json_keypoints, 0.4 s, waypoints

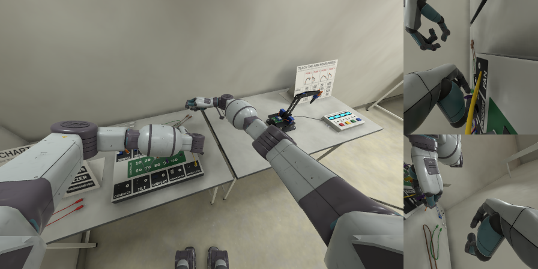R 842 86 151, 27 78 -57, -32 63 71, 5, tips 24 40 133, 27 77 136, 9 54 93. L 648 191 65, 7 81 -58, -100 4 -6, 7, tips 24 -39 133, 26 -78 135, 9 -54 92. Base. Head 0 51. Camera 134 0 740, 63 0 -78, 0 -100 0
{"right": {"points": [808.8, -7.2, 218.5, 845.6, 78.3, 141.8, 837.7, 94.1, 159.6], "thumb": [23.7, 40.1, 133.2], "index": [26.5, 77.3, 135.6], "middle": [8.9, 53.9, 93.1]}, "left": {"points": [640.2, 93.7, 134.6, 635.1, 191.7, 64.3, 661.7, 190.7, 66.0], "thumb": [24.2, -38.9, 133.1], "index": [26.2, -77.8, 135.2], "middle": [8.9, -54.2, 92.2]}, "base": [0.0, 0.0, 0.000], "head": [0.000, 0.888]}

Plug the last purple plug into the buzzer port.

{"right": {"points": [808.5, -7.0, 218.0, 845.3, 78.4, 141.2, 837.3, 94.2, 159.0], "index": [26.5, 77.2, 135.6], "middle": [8.9, 53.9, 92.3]}, "left": {"points": [641.2, 100.0, 146.2, 636.9, 197.3, 74.9, 662.4, 196.3, 76.7], "thumb": [24.2, -39.9, 133.1], "index": [26.5, -77.2, 134.8], "middle": [8.9, -54.5, 91.8]}, "base": [-0.2, 0.1, 0.000], "head": [-0.001, 0.885]}
